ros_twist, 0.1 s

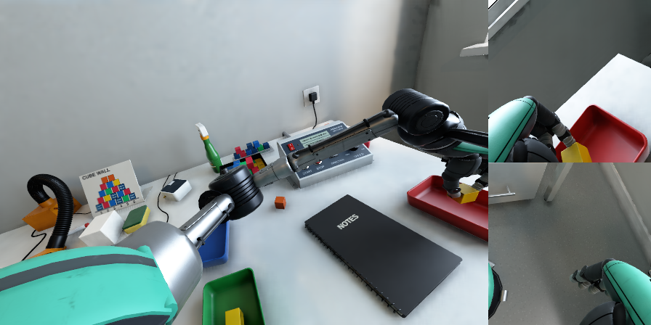R 168 -341 517, -33 0 -94, 94 0 -33, 96, tips 15 -12 123, 21 106 124, 4 106 125, -13 107 122, -28 104 102. L 664 7 804, 6 -6 -100, -74 67 -9, 11, tips 15 -27 124, 16 -63 125, 6 -44 66, -10 -41 58, -21 -40 52. Base. Head 48 15. Camera 232 69 1119, 51 72 -48, 69 -67 -28

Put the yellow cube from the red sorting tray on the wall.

right_twist: {linear: {x: 0.000, y: 0.000, z: 0.000}, angular: {x: 0.00, y: 0.00, z: 0.00}}
right_gripper: {position: 0.096}
right_thumb: {thumb_x: 0.000, thumb_y: 0.000, thumb_z: 0.000}
right_index: {index_x: 0.000, index_y: 0.000, index_z: 0.000}
right_middle: {middle_x: 0.000, middle_y: 0.000, middle_z: 0.000}
right_ring: {ring_x: 0.000, ring_y: 0.000, ring_z: 0.000}
right_little: {little_x: 0.000, little_y: 0.000, little_z: 0.000}
left_twist: {linear: {x: -0.039, y: 0.152, z: 0.085}, angular: {x: 0.00, y: -0.01, z: 0.21}}
left_gripper: {position: 0.000}
left_thumb: {thumb_x: 0.000, thumb_y: 0.000, thumb_z: 0.000}
left_index: {index_x: 0.000, index_y: 0.000, index_z: 0.000}
left_middle: {middle_x: 0.000, middle_y: 0.000, middle_z: -0.014}
left_ring: {ring_x: -0.001, ring_y: -0.001, ring_z: -0.013}
left_little: {little_x: 0.000, little_y: 0.000, little_z: 0.000}
cmd_vel: {linear: {x: 0.000, y: 0.000}, angular: {z: 0.00}}
head: {pan: 0.00, tilt: 0.00}
